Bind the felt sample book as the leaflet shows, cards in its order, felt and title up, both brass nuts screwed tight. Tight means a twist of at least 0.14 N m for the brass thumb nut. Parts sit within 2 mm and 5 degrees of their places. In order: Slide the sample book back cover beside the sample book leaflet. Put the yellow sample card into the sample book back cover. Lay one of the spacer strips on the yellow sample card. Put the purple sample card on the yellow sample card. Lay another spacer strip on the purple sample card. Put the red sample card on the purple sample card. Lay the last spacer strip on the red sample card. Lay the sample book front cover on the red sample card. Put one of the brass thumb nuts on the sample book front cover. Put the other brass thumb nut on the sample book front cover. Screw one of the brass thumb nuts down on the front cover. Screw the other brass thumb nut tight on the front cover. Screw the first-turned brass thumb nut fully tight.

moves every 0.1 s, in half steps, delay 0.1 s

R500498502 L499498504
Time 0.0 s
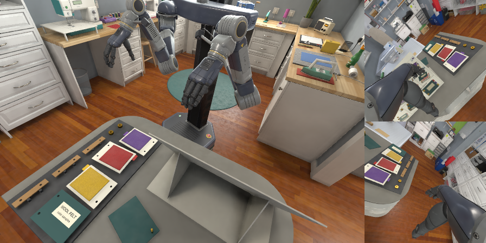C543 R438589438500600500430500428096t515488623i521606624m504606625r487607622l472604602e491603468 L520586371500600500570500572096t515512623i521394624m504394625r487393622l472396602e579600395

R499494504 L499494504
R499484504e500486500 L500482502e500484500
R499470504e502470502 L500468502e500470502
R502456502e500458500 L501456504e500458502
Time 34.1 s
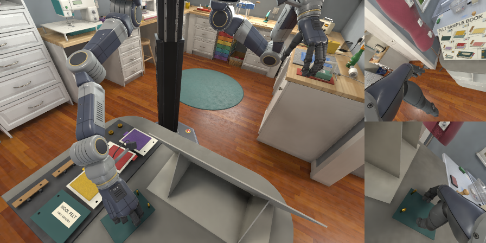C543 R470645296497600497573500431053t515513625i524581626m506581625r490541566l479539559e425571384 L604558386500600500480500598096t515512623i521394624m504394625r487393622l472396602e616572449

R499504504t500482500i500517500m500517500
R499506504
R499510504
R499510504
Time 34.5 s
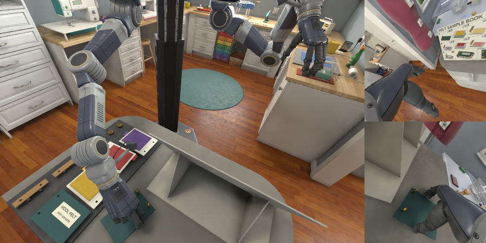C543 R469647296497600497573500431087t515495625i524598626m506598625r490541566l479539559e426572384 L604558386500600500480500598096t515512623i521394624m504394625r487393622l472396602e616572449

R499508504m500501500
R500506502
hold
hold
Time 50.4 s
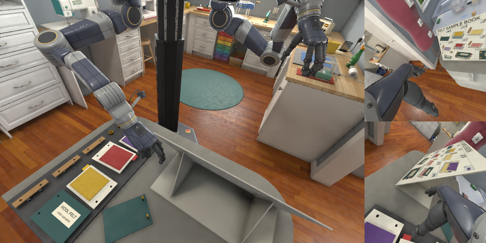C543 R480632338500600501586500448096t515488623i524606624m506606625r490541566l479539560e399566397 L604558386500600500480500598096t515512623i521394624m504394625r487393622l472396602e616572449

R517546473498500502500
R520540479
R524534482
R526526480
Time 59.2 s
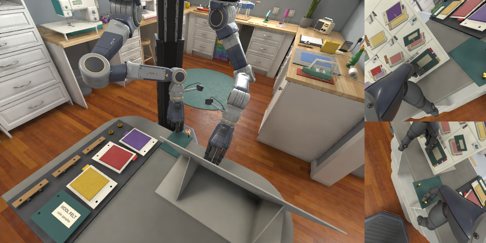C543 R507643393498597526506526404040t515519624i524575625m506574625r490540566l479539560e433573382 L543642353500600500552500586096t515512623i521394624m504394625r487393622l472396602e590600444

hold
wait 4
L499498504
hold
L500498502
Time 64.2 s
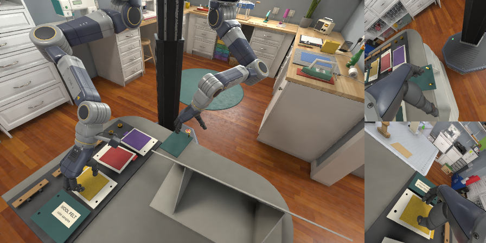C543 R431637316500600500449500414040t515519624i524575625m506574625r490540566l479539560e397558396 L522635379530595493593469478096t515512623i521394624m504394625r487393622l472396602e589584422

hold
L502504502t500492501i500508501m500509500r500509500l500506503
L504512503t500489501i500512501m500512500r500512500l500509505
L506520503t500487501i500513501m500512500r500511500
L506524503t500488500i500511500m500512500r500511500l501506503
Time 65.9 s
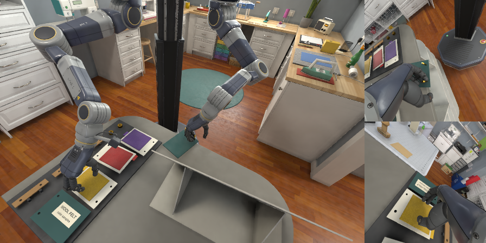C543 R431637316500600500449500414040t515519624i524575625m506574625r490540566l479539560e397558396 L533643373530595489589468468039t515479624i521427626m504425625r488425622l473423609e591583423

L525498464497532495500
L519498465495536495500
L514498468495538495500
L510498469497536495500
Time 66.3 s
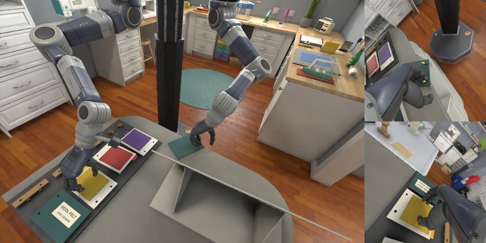C543 R431638316500600500449500414040t515519624i524575625m506574625r490540566l479539560e397558396 L538642365529593479577464447040t515481624i521426625m504425625r488425622l473423609e589579417

L506496471497536495500
L503498472495536495500
L500498469494536497500
L496498469494536497500
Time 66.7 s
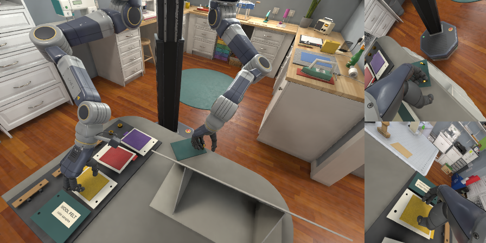C543 R431638316500600500449500414040t515519624i524575625m506574625r490540566l479539560e397558396 L539642358526592471561461431040t515481624i521425625m504425625r488425622l473423609e585576413

L490498468494536497500e467478471
L486500469494538497500e464478473
L484498468494536497500
L483498470496532499500
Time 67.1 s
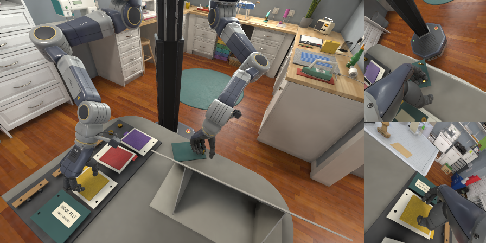C543 R431637316501600500449500414040t515519624i524575625m506574625r490540566l479539560e397558396 L536642350517590460536456417040t515481624i521425625m504425625r488425622l473423609e576571406

L486498479496526499500
L490496486498516500500
L497498495498508500500
hold
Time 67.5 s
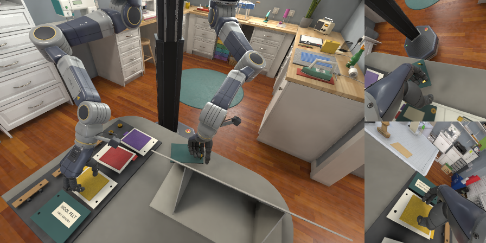C543 R431638316501600500449500414040t515519624i524575625m506574625r490540566l479539560e397558396 L533642345511589456522455414040t515481624i521425626m504425625r488425622l473423609e572570404

hold
L502498502
L502498502502498500500
L499502506504492501500
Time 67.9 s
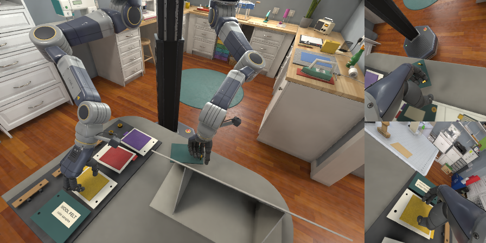C543 R431638316501600500449500414040t515519624i524575625m506574625r490540566l479539560e397558396 L533642345511589456521455414040t515481624i521425625m504425625r488425622l473423609e572570404

L498504510506484503500
L498506512509478504500
L498508510511474504500
L496508511511472506500
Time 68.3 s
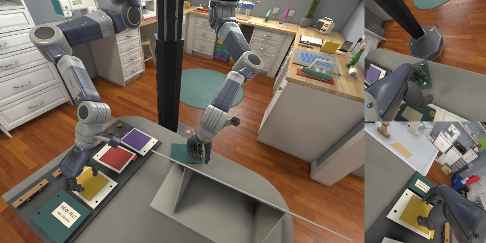C543 R431637316501600500449500414040t515519624i524575625m506574625r490540566l479539560e397558396 L532643346514592463533460415040t515481624i521425625m504425625r488425622l473423609e571570404

L497508514509474506500
L500506512509476504500
L500506510507480503500
L499502506504490503500
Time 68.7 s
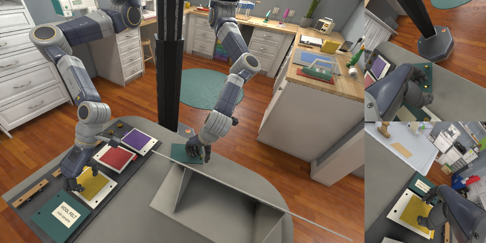C543 R431638316501600500449500414040t515519624i524575625m506574625r490540566l479539560e397558396 L532645349517595474552469420040t515481624i521426625m504425625r488425622l473423609e569573404

hold
L502498502500500500500
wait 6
Lt500495500i500505500m500505500r500506500l500505500
hold
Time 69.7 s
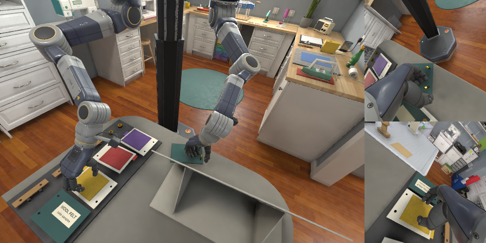C543 R431638316501600500449500414040t515519624i524575625m506574625r490540566l479539560e397558396 L532645349517595474553469421038t515480624i521427625m504426625r488426622l473424609e569573404

Li500505500m500505500r500506500l500505500
Lt500496500i500505500m500505500r500506500l500505500
Li500505500m500505500r500506500l500505500
Lt500497500i500505500m500505500r500506500l500505500
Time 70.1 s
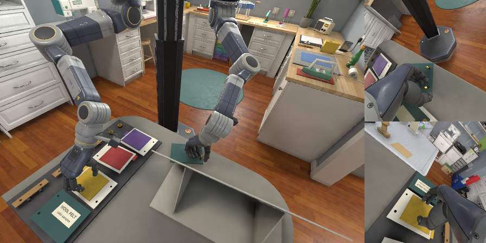C543 R431638316501600500449500414040t515519624i524575625m506574625r490540566l479539560e397558396 L532645349517595474553469421026t515474624i521434626m504433625r488435622l473431609e569573404

Lt500496500i500506500m500505500r500506500l500505500
Li500506500m500505500r500506500l500505500
Lt500496500i500506500m500505500r500506500l500505500
Lt499496500i500506500m500505500r500506500l500505500
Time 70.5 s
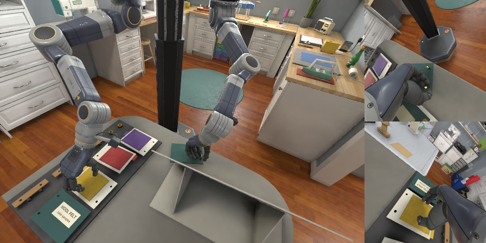C543 R431638316501600500449500414040t515519624i524575625m506574625r490540566l479539560e397558396 L532645349517595474553469421015t516470624i521441626m504440625r488442622l472438609e569573404

Lt499496500i500506500m500505500r500506500l500505500
Lt500496500i500506500m500505500r500505500l500505500
Lt500495500i500505500m500505500l500505500
Lt500495500m500505500l500505500
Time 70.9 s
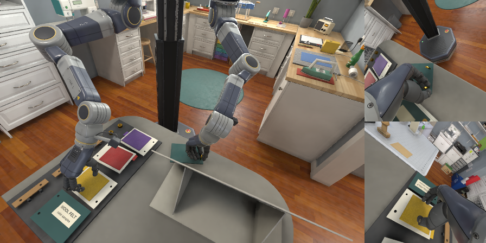C543 R431638316501600500449500414040t515519624i524575625m506574625r490540566l479539560e397558396 L532645349517595474553469421004t515465624i521447626m504446626r488449622l472444609e569573404

Lt500495500
Lt500495500
Lt500497499i500505498m500501499r500504500l500504500
Lt501495498i500506498m500502499
L501500504
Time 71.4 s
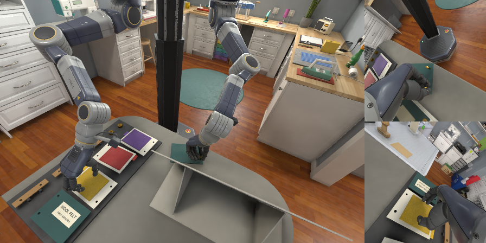C543 R431638316501600500449500414040t515519624i524575625m506574625r490540566l479539560e397558396 L532645349517595474553469421000t515462625i521451625m504448626r487451622l472449609e569573404

Lt500494498i499504499m500503499
L499498504
L497498506
L490498510
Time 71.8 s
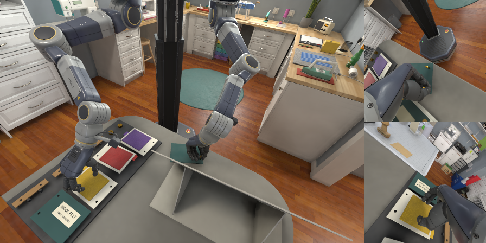C543 R431638316501600500449500414040t515519624i524575625m506574625r490540566l479539560e397558396 L531645349517595474553469421000t515460624i520455624m504449626r488453622l472451609e569573404

L483498515t501496499
L478498518t501497499e500498498
L478498518
L480496519
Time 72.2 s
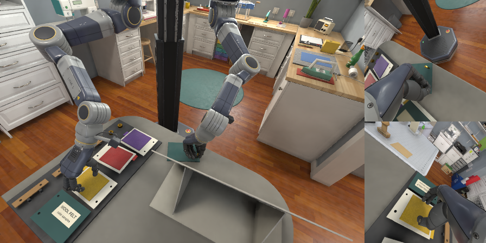C543 R431638316501600500449500414040t515519624i524575625m506574625r490540566l479539560e397558396 L527645352517595474553469421000t515461624i520455624m504449625r488453622l472451609e569573404

L480498519
L483498517
L485498513
L490500508
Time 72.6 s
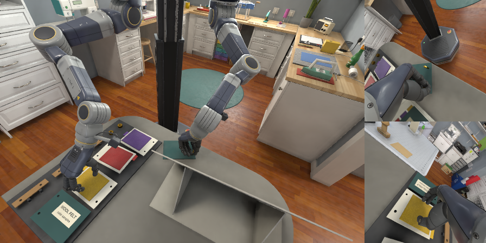C543 R431637316501600500449500414040t515519624i524575625m506574625r490540566l479539560e397558396 L524645355517595474553469421000t515461624i520455624m504449625r488453622l472451609e570574405

hold
hold
hold
Lt500498500i501497501m500499500r500498500l500498500
Lt500507501i501486504m500490501r500492500l498490501
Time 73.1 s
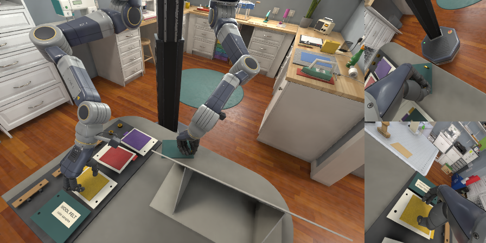C543 R431638316501600500449500414040t515519624i524575625m506574625r490540566l479539560e397558396 L522645356517595474553469421000t515461624i520456623m504450625r488453622l472450609e569574405

Lt500516501i502475503m500482501r499477500l499479501
Lt500519500i501473502m500480500r499475500l500478500
Li500481499m500486499r500483500
Li499490498m500492499r501492499l501492499
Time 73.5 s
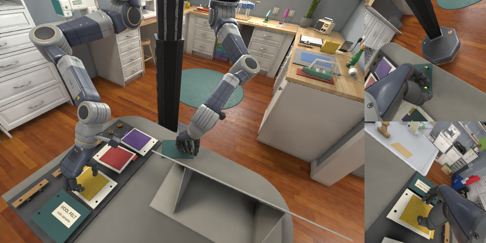C543 R431638316501600500449500414040t515519624i524575625m506574625r490540566l479539560e397558396 L522645356517595474553469421030t515477625i522432626m504431626r487430622l471429610e569574405

Li499496499l501496499
hold
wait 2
L502496502
L504492503
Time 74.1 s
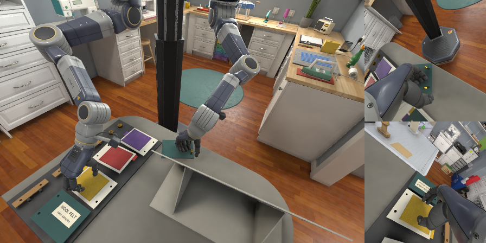C543 R431638316501600500449500414040t515519624i524575625m506574625r490540566l479539560e397558396 L522645356517595474553469421040t515481624i521426625m504426625r488425621l472424609e569574405

L504484503
L502474502
L501466506500492500500
L502464513500482500500
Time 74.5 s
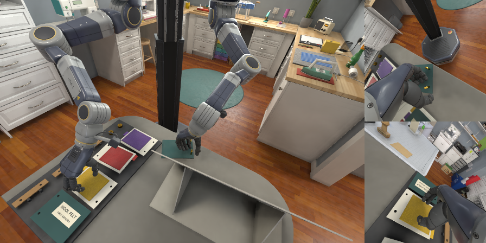C543 R431638316501600500449500414040t515519624i524575625m506574625r490540566l479539560e397558396 L522641356517595475553469421040t515481624i521426625m504426625r488425621l472424609e571573405

L503472519500472500500
L502484523500466500500
L502492523500464500500
L502494523500464500500e526508515
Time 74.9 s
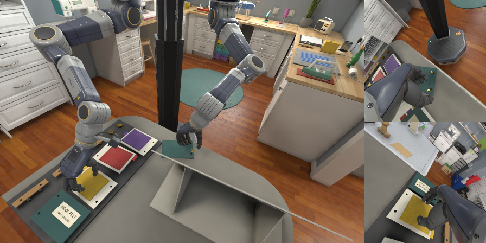C543 R431638316501600500449500414040t515519624i524575625m506574625r490540566l479539560e397558396 L523636359522595478567469432040t515481624i521426625m504426625r488425621l472424609e576574407

L502494523500466500500
L502494523500466500500
L501494525500464500500
L502494523500464502500
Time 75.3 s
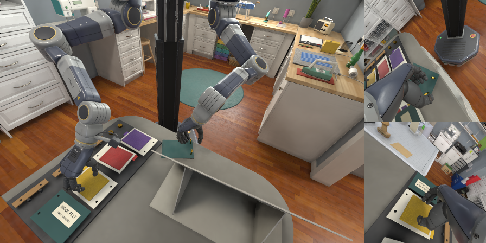C543 R431638316501600500449500414040t515519624i524575625m506574625r490540566l479539560e397558396 L523635364528595486584469455040t515481624i521426625m504426625r488425621l472424609e583577412

L502494523500466502500
L502494523500466500500
L502494521500470500500e517506516
L501496516500476500500
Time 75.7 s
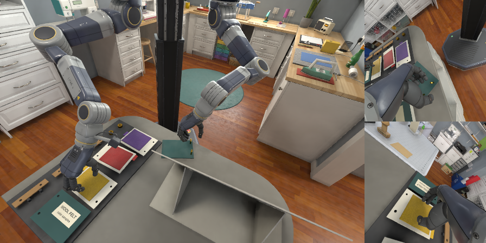C543 R431638316501600500449500414040t515519624i524575625m506574625r490540566l479539560e397558396 L523634369530595493593469479040t515481624i521426625m504426625r488425621l472424609e587580417

L502500511500482500500
L501504506
L502504502
hold
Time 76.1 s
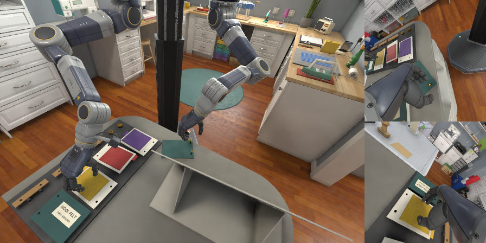C543 R431637316501600500449500414040t515519624i524575625m506574625r490540566l479539560e397558396 L523634371530595496595469489040t515481624i521426625m504426625r488425621l472424609e588581418

L500502502
hold
hold
hold
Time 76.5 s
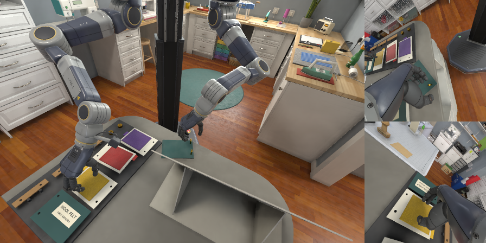C543 R431638316501600500449500414040t515519624i524575625m506574625r490540566l479539560e397558396 L523635371530595496594469488040t515481624i521426625m504426625r488425621l472424609e588581418

L504508501
L504518499
L504526499
L502530500
L500528502
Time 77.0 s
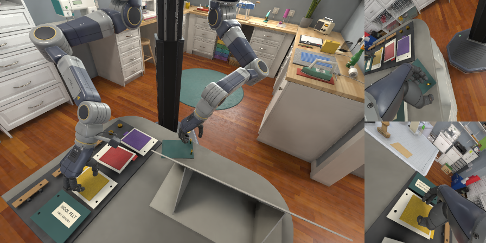C543 R431638316501600500449500414040t515519624i524575625m506574625r490540566l479539560e397558396 L524639370530595496594469488040t515481624i521426625m504426625r488425621l472424609e587583419

L502520502
L506510501
L512502500
L518498499
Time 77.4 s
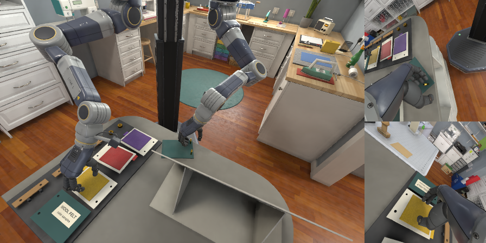C543 R431638316501600500449500414040t515519624i524575625m506574625r490540566l479539560e397558396 L524643370530595496594469488040t515481624i521426625m504426625r488425621l472424609e587584420

L523498498
L525498499
L525498499
L518498499
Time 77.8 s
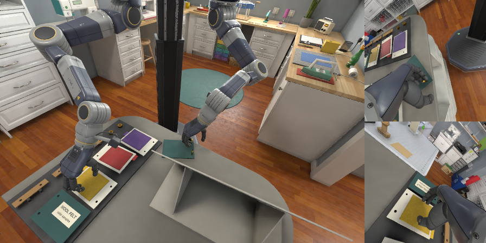C543 R431638316501600500449500414040t515519624i524575625m506574625r490540566l479539560e397558396 L528643369530595496594469488041t515481624i521425625m504426625r488425621l472424609e589585421

L512498500
L508498500
L502498500
L491494504e498490491
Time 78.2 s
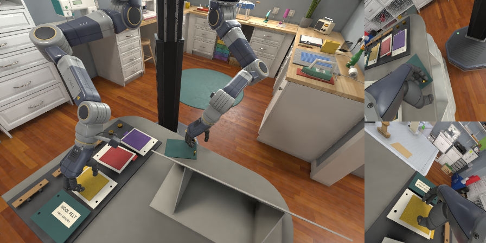C543 R431637316501600500449500414040t515519624i524575625m506574625r490540566l479539560e397558396 L531643369530595496594469488041t515481624i521425625m504426625r488425621l472424609e590584422

L482484507
L489460506
L505440507500496502500
L535446519499484506500
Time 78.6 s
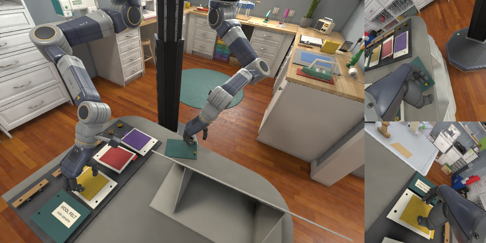C543 R431638316501600500449500414040t515519624i524575625m506574625r490540566l479539560e397558396 L529637369530595496595469488041t515481624i521425625m504426625r488425621l472424609e591581421

L563464532498472512500
L576480539495466515500e558524590
L578488541497466516500
L578492539497466516500
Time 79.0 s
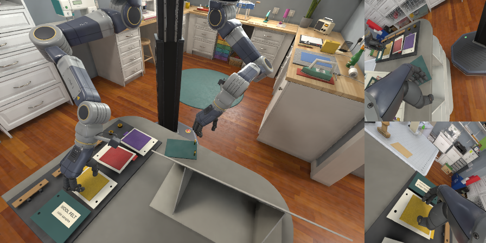C543 R431637316501600500449500414040t515519624i524575625m506574625r490540566l479539560e397558396 L542630376522598499597478509041t515481624i521425625m504426625r488425621l472424609e603586439

L576490537497466516500
L576488537497466514500
L576488539497466514500e507520595
L574488540497466514500e499516591
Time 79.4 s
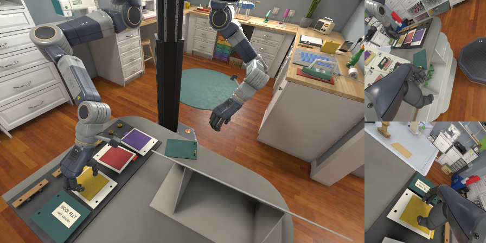C543 R431637316501600500449500414040t515519624i524575625m506574625r490540566l479539560e397558396 L558628384510599501593490535041t515481624i521425625m504426625r488425621l472424609e606592462

L570490540497468514500
L553494530500476512500
L535496519501486506500
R500500500 L517498507500492502500
